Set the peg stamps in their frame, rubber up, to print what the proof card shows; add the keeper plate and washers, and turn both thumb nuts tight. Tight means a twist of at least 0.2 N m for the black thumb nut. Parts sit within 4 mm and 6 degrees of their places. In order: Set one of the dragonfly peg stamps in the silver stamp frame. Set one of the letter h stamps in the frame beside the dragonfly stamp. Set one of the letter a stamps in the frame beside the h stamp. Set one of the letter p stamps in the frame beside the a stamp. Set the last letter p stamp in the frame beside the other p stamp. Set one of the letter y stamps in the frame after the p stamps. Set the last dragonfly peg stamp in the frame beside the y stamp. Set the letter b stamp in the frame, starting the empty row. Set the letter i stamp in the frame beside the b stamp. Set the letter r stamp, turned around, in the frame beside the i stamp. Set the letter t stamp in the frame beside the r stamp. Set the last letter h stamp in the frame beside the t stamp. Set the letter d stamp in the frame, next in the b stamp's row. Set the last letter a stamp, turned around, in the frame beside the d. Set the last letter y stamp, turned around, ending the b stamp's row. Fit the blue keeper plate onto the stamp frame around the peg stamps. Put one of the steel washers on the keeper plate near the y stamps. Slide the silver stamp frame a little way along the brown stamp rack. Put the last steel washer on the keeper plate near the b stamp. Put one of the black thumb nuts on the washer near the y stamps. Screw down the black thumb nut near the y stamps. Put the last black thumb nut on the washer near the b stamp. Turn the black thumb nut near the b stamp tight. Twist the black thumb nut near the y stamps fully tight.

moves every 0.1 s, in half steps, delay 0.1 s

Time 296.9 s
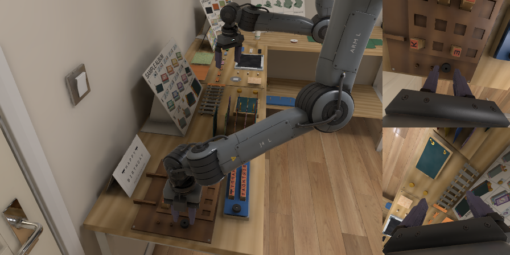C536 R538633558501600498417500445094e624588538 L488676387501600500598500479036e567585391

L499528503500500500507
L499522503
L499514503
hold
L500500500
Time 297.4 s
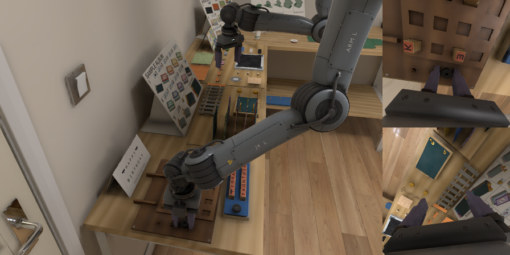C536 R538633558501600498417500445094e624588538 L487682387501600500598499479033e564584391

L503500501500500500467
hold
L500500500
hold
hold
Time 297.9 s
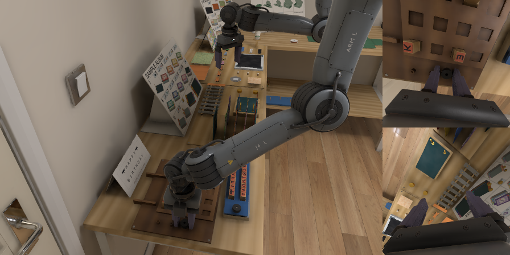C536 R538633558501600498417500445094e624588538 L488682388501600500598499479029e564584391

hold
hold
hold
L500484500
L501464502
L504452505
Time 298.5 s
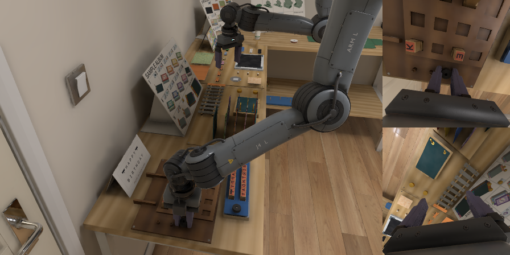C536 R538633558501600498417500445094e624588538 L487679387500600500598500480025e565584391

L509448512500502500500e524506512
L522460528500510500500e529508512
L534476542500520500500
L541490548502528499500
L539498549501532497500
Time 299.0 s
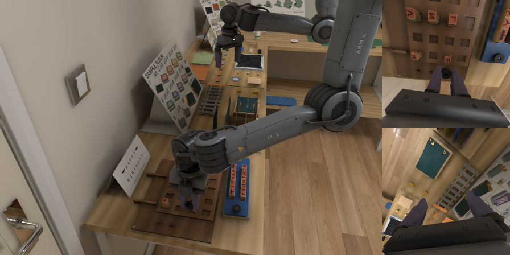C536 R538633558501600498417500445094e624588538 L493669395500600500595500469025e573586394

L536500548499534498500
L538500547500534500500
L539500549502534499500
L539500549502534499500
L537500550500534500500
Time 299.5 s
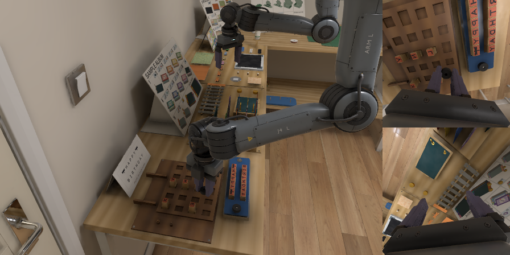C536 R538633558501600498417500445094e624588538 L504669408501600500580500440025e582587394

L539500549500534500500e516492481
L539500549500534500500e513492480
L538502545500534500500
L540502546502532499500
L538500547502534499500
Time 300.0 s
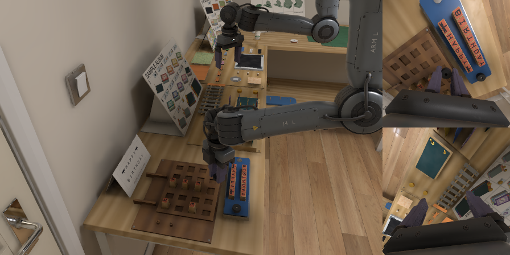C536 R538633558501600498417500445094e624588538 L515669422501600500556499417025e587585389

L536502548500534500500
L536502548500534500500
L539502549500532500500
L542500550500528500500
L543500554502518499500
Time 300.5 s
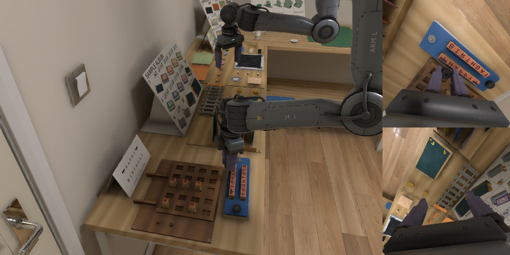C536 R538633558501600498417500445094e624588538 L525669436500600499528499404025e588584385

L544502556502506499500
L538506552
L529510540
L519514527
L513518516
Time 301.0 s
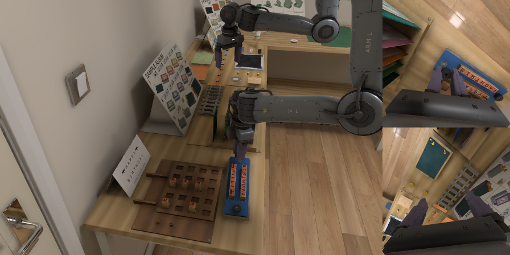C536 R538633558501600498417500445094e624588538 L535670448501600500522500403025e588584386

L505512507e485500495
hold
hold
hold
hold
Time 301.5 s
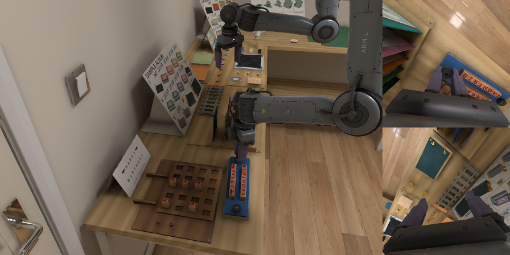C536 R538633558501600498417500445094e624588538 L536673450501600500523500403025e585584385

hold
L503502501
L503506503
L503506503
L501506502
hold
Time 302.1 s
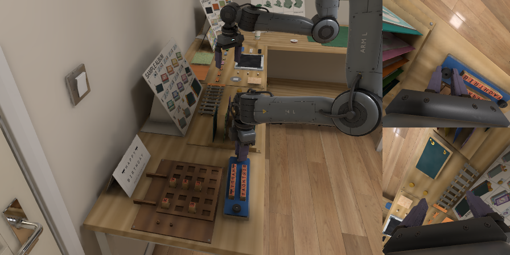C536 R538633558501600498417500445094e624588538 L537674451501600500523500403025e585584385

hold
hold
L497502499
L497504499
hold
hold
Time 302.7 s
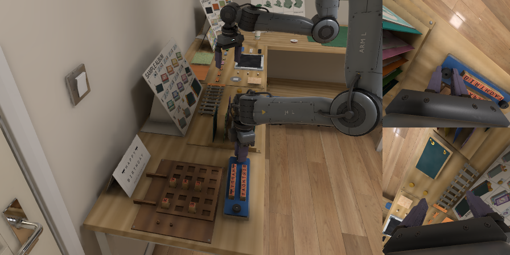C536 R538633558501600498417500445094e624588538 L537675451501600500523500403025e584584385

L498502501
L496504501
L498506501
L500506500
L498504501
hold
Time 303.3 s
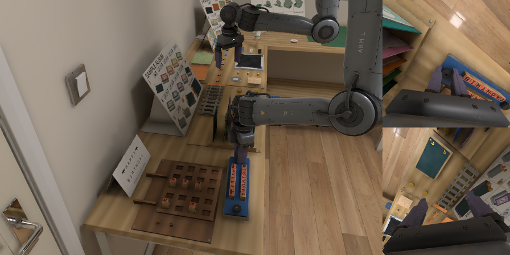C536 R538633558501600498417500445094e624588538 L536676451501600500523500403025e583584385

hold
L500502500500518500500
L500502500500538500500
L498502501500560500500
L498502501500578500500
L498502501500584500500e437486482
